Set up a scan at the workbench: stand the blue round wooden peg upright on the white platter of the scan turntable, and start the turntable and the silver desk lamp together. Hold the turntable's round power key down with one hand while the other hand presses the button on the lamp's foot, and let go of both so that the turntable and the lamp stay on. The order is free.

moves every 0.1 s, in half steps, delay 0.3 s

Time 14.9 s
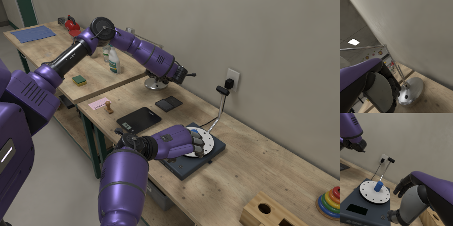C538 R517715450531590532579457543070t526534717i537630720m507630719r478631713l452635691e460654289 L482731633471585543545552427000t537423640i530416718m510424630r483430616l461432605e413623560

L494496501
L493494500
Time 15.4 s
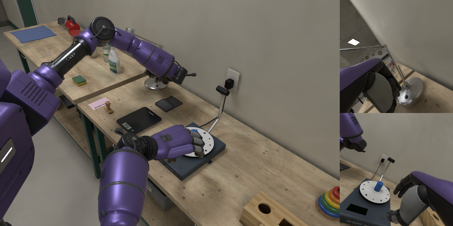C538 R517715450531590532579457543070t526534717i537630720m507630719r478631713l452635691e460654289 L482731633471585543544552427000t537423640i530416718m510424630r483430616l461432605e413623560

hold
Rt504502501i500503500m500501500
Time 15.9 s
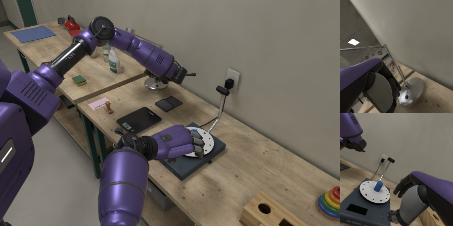C538 R517715450531590532579457543070t526534717i537630720m507630719r478631713l452635691e460654289 L482731633471585543544552427000t537423640i530416718m510424630r483430616l461432605e412623560

Rt542606428i507583455m501606462r492602465l484555478
Rt487590434m501569459r494578459l485556468
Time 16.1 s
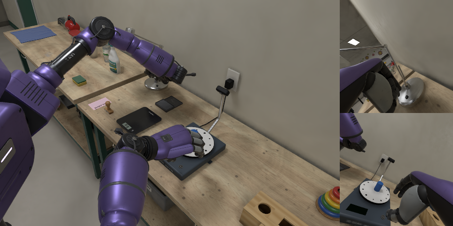C538 R517715450531589532579457543072t540538719i538638720m507635721r478632713l452635691e460654289 L482730633471585543545552427000t537423640i530416718m510424630r483430616l461432605e412623560

Rt475551461i503517483m501526478r498529480l492534476
Rt486517487i500502498m500509491r500503497
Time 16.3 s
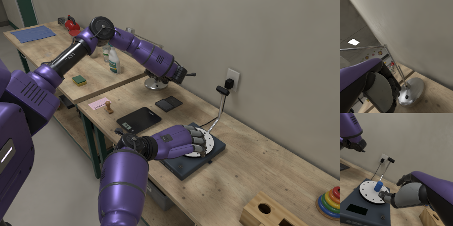C538 R517715450531589533579457543080t594572708i540685713m507672726r477653716l449644690e460654289 L482730633471585543544552427000t537423640i530416718m510424630r483430616l461432605e412623560

R497500501t497493507i491471526m499476519r501488510l500501499
Rt493467522i483416551m498397539r503441529l502475516
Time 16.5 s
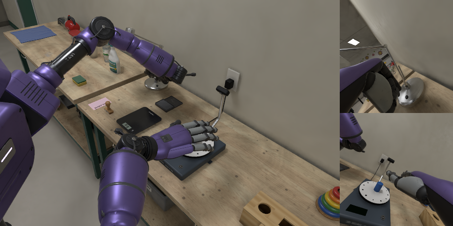C538 R517714450531589533579456543064t618661644i546745676m507758689r470741683l434695668e460654289 L482730633471585543544552427000t537423640i530416718m510424630r483430616l461432605e412623560

Rt476443522i486366542m501333492r508359507l513411523
Rt455428505i494382515m504358427r511351443l525371475
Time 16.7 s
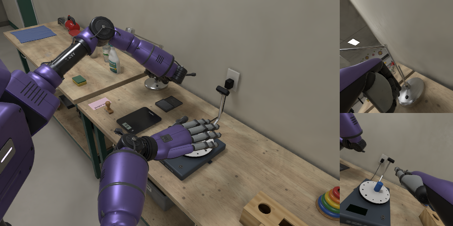C538 R517714450531589533579457543052t603678631i547749672m508765682r470746679l432707658e460654289 L482730633471585543544552427000t537423640i530416718m510424630r483430616l461432605e412623560

Rt449436488m505432422r509409407l523402430
Rt465459487i501481496m502486463r504476436l520464437
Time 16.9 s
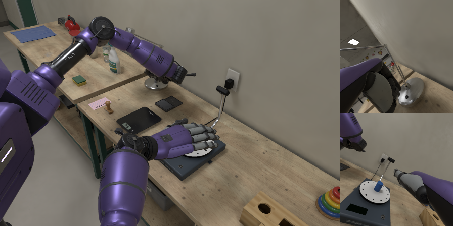C538 R517715450531590532579457543037t600673639i539728692m507745699r470735687l432706659e460654289 L482730633471585543544552427000t537423640i530416718m510424630r483430616l461432605e412623560

Rt485484495i500494498l505496475
Rt495497496i501495498m500499496r500500495l501500491
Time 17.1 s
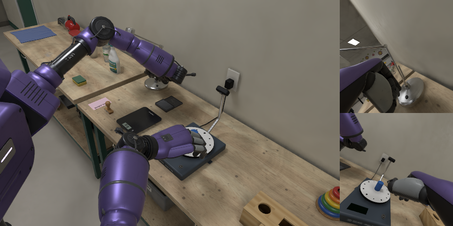C538 R517715450530590532580458544000t573620654i528612724m509590675r479594681l442603673e460653289 L482731633471585543544552427000t537423640i530416718m510424630r483430616l461432605e412623560

R497506501t498499497m500501493
R497518501t498500497m500500493l500501496 L497504501
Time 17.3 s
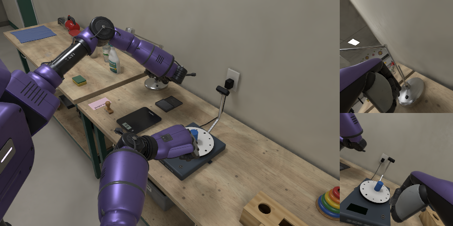C538 R517715450530590532580458543000t546580648i529589720m510577638r482571620l461568614e460653289 L482730633471585543544552427000t537423640i530416718m510424630r483430616l461432605e412623560

R497536501t498501497i499503501e503536502 L497510501
R497554501t498502498i499503501e503540502 L497512501
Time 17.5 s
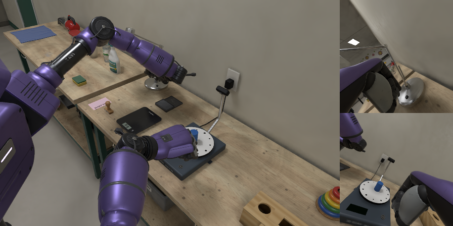C538 R517715450531590532579457543000t541577644i530584718m511576637r483570616l461567609e460654289 L482730633471585543544552427000t537423640i530416718m510424630r483430616l461432605e412623560

R497560501 L497510501
R496558500 L498508499
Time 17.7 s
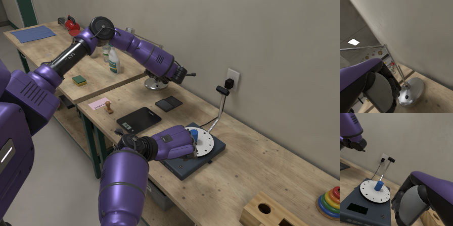C538 R517716450531590532579457543000t539576643i531581717m511577632r483571616l462568605e460655289 L482731633471585543545552427000t537423640i530416718m510424630r483430616l461432605e412623560

R498552499 L498510499
R500542500e501538503 L497512501
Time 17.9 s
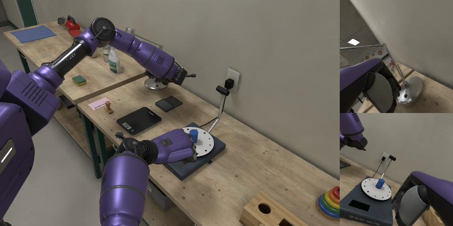C538 R517722450530590532579458543000t538576641i530582717m511576630r482571616l461568605e460658289 L482733633471585543544552427000t537423640i530416718m510424630r483430616l461432605e413624560

R497532501 L497512501
R494522501 L497510501
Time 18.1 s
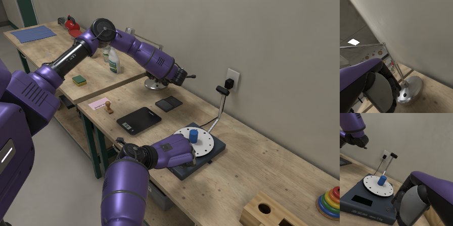C538 R517728450531590532579457543000t537577641i530582717m511576630r482571616l461568605e461663289 L482734633471585543544552427000t537423640i530416718m510424630r483430616l461432605e414625560

R496516500 L497510498
R498506499 L497512501
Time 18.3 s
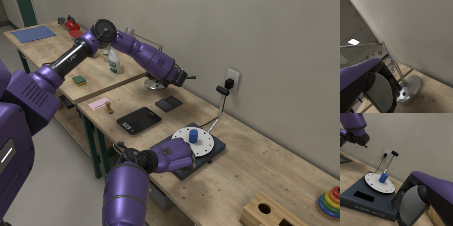C538 R517734450531590532579457543000t537577641i530582717m511576630r482571616l461568605e461666290 L482736633471585543544552427000t537423640i530416718m510424630r483430616l461432605e414626560

L497512501
Ri499503501 L496514500
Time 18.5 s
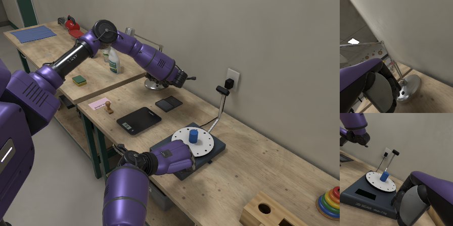C538 R517736450531590532579457543000t537577640i530582717m511576630r482571616l461568605e461668290 L482737633471585543545552427000t537423640i530416718m510424630r483430616l461432605e415627559

Ri499504501 L497514498
hold
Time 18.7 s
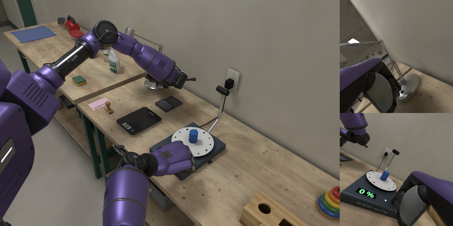C538 R517737450531589533579457543000t537577640i530581717m511576630r482571616l461568605e461669290 L483739633471585544545552427000t537423640i530416718m510424630r483430616l461432605e416628559

L497500501500500500500
Ri499504501 L496500502500500500500
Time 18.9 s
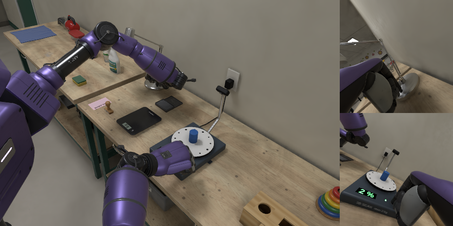C538 R517737450531589533579457543000t537577640i530582717m511576630r482571616l461568605e461669290 L483740633471585543545552427000t537423640i530416718m510424630r483430616l462432605e417628559

Ri499505502
Li500501500
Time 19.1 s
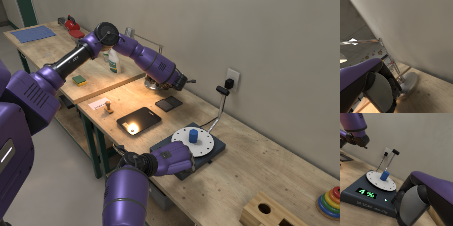C538 R517737450531589533579457543000t537577640i530582717m511576630r482571616l461568605e461669290 L483741633471585544544552427000t537423640i530416718m510424630r483430616l461432605e417629559

hold
R500492500 L496490502i500502499
